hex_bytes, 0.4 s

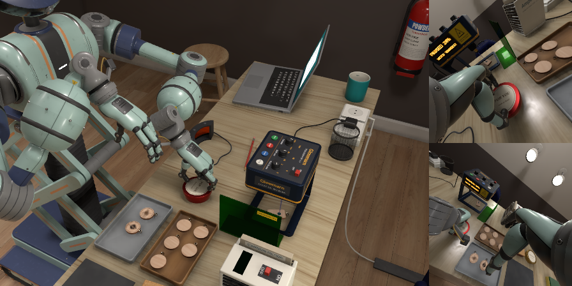R -181 613 737, 0 100 0, 89 0 -45, 96, tips 15 -12 123, 21 106 124, 4 106 125, -13 107 122. L -44 829 817, 1 100 -1, -89 1 45, 39, tips 14 -10 113, 15 -84 115, 6 -44 74, -10 -40 66. Camera 862, 0 63 77, 100 0 0

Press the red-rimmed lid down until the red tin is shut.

8008008008008008000008008008008008008008008008008008008007FB7FF7CA80080080095A80A80981C800800800800800800800800800
